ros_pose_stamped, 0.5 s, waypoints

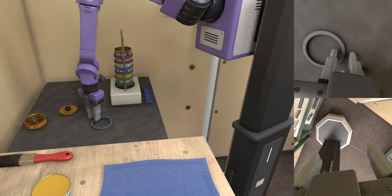R 290 -80 1126, 0 0 -100, 34 -94 0, 94. L 277 536 805, 0 0 -100, 87 48 0, 24. Base. Camera -528 729 1339, 76 -42 -49, -48 -88 -1
right_pose: {position: {x: 0.2903, y: -0.0796, z: 1.1264}, orientation: {x: -0.985, y: -0.172, z: 0.000, w: 0.001}}
right_gripper: {position: 0.0940}
left_pose: {position: {x: 0.2769, y: 0.5364, z: 0.8055}, orientation: {x: 0.508, y: 0.862, z: 0.001, w: 0.001}}
left_gripper: {position: 0.0241}
base: {forward: 0.0000, left: 0.0000, turn_left: 0.000}

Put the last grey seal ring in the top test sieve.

right_pose: {position: {x: 0.2903, y: -0.0800, z: 1.1263}, orientation: {x: -0.985, y: -0.172, z: 0.001, w: 0.001}}
left_pose: {position: {x: 0.2764, y: 0.5360, z: 0.7953}, orientation: {x: 0.508, y: 0.861, z: 0.001, w: 0.001}}
base: {forward: 0.0000, left: -0.0001, turn_left: -0.001}
